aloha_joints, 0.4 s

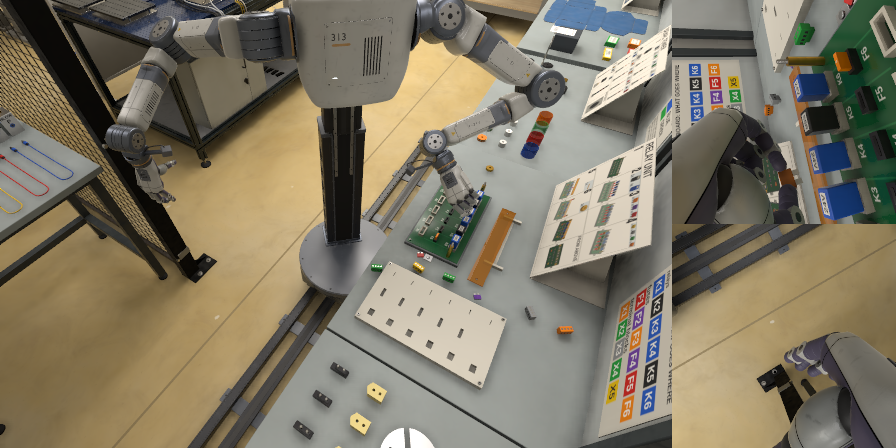R joints 107 134 -129 102 71 -75 -4, 62 -582 101, -66 24 -71, 67 -24 -71, 96, tips 15 -12 123, 21 106 124, 4 106 125, -13 107 122, -28 104 102. L joints 30 60 -96 131 -24 -97 58, 340 307 94, 20 69 -70, -96 27 -1, 6, tips 18 -31 107, 18 -61 109, 7 -45 64, -10 -43 57, -22 -42 52. Torso joints 820. Base. Camera 984 -191 910, -62 9 -78, 17 99 -2
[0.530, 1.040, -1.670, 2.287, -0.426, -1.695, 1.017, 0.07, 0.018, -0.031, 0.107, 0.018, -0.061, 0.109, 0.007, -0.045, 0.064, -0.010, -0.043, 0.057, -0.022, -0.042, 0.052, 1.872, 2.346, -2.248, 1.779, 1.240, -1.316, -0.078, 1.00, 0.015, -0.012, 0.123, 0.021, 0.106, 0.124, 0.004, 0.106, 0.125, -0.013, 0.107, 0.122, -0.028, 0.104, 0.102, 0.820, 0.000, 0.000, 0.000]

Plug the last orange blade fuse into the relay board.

[0.434, 1.007, -1.931, 2.148, -0.905, -1.644, 0.932, 0.00, 0.018, -0.039, 0.103, 0.020, -0.052, 0.104, 0.007, -0.045, 0.064, -0.010, -0.043, 0.057, -0.022, -0.042, 0.052, 1.871, 2.344, -2.247, 1.780, 1.241, -1.318, -0.078, 1.00, 0.015, -0.012, 0.123, 0.021, 0.106, 0.124, 0.004, 0.106, 0.125, -0.013, 0.107, 0.122, -0.028, 0.104, 0.102, 0.820, 0.000, 0.000, 0.000]
